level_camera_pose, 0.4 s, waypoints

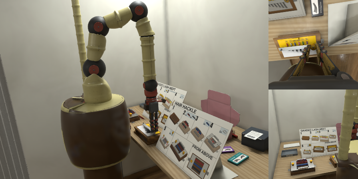R 68 577 1238, 0 100 0, 34 0 -94, 23. Base. Camera 662, -2 25 97, 100 9 0
R517644559500600500534500406023 B500500500

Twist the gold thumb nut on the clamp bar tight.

R517644559500600500444500417000
